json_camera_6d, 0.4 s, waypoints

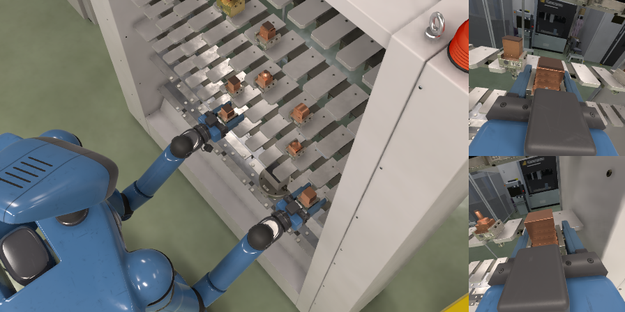R 252 122 1612, 78 -55 29, 62 68 -39, 59. L 0 -152 1770, 78 -55 29, 62 68 -39, 59. Base. Camera 2596, -2 -49 -87
{"right": {"position": [0.252, 0.122, 1.612], "rotation": [-0.020, -0.488, -0.873, 0.624, 0.676, -0.392], "gripper": 0.059}, "left": {"position": [0.000, -0.152, 1.770], "rotation": [-0.021, -0.489, -0.872, 0.622, 0.677, -0.394], "gripper": 0.059}, "base": [0.000, 0.000, 0.000]}

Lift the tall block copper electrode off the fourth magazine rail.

{"right": {"position": [0.250, 0.121, 1.609], "rotation": [-0.020, -0.488, -0.873, 0.624, 0.676, -0.392], "gripper": 0.040}, "left": {"position": [0.033, -0.176, 1.781], "rotation": [-0.021, -0.489, -0.872, 0.622, 0.677, -0.394], "gripper": 0.040}, "base": [0.000, 0.000, 0.000]}
